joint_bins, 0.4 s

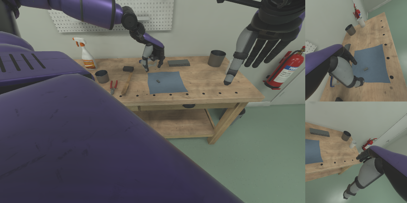R joints 117 8 -87 97 -105 92 -91, 697 103 312, 0 0 -100, 100 0 0, 168, tips 26 -18 216, 37 182 218, 7 183 219, -22 184 213, -49 181 180. L joints -12 115 7 113 98 -38 20, 689 587 142, -5 0 -100, -97 22 5, 50, tips 26 -29 218, 26 -133 219, 11 -76 130, -17 -71 116, -37 -68 105. Torso joints 413. Camera 116 55 590, 50 48 -72, 68 -73 -1

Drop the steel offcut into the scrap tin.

128 128 128 128 128 128 128 255 128 128 128 128 128 128 128 128 128 128 128 128 128 128 128 79 137 144 110 131 158 115 44 128 122 118 130 141 112 128 128 128 128 128 128 128 128 128 127
